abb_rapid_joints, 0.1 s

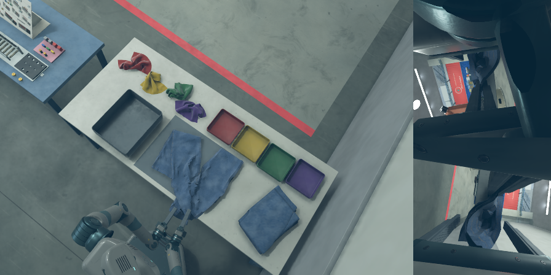R joints -4 9 -53 62 -121 -53 49, 468 -36 794, 98 19 -2, 2 0 100, 128. L joints 19 10 -111 67 -63 -99 39, 428 51 810, 100 4 -2, -2 0 -100, 7. Torso joints 940. Base. Camera 273 -190 2976, 30 16 -94, 58 -81 5
T_ROB_R: MoveAbsJ [-4.0,9.0,-53.3,62.5,-121.3,-52.5,48.8], vmax, fine, tool0;
T_ROB_R: g_MoveTo 128.0;
T_ROB_L: MoveAbsJ [19.5,10.1,-111.3,67.0,-62.8,-99.0,38.9], vmax, fine, tool0;
T_ROB_L: g_MoveTo 6.9;
Set_torso [940.2];
Set_base [0.0,0.0,0.0];

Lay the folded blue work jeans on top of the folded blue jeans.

T_ROB_R: MoveAbsJ [-5.2,9.9,-52.3,66.8,-120.3,-50.5,45.9], vmax, fine, tool0;
T_ROB_L: MoveAbsJ [19.5,10.1,-111.3,66.9,-62.9,-99.0,38.9], vmax, fine, tool0;
T_ROB_L: g_MoveTo 6.4;
Set_base [-0.1,-0.3,0.0];
